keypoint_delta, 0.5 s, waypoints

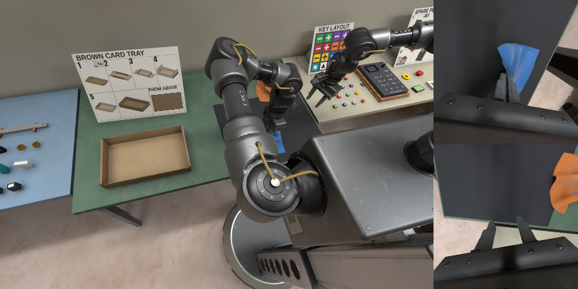R 477 704 628, -8 100 -2, -57 -3 82, 45. L 267 759 482, 3 99 -12, 25 -12 -96, 3. Base. Camera 1606, 4 88 48, 100 -4 0

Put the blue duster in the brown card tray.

R500500500 L495420456499503513496500522 B500500500
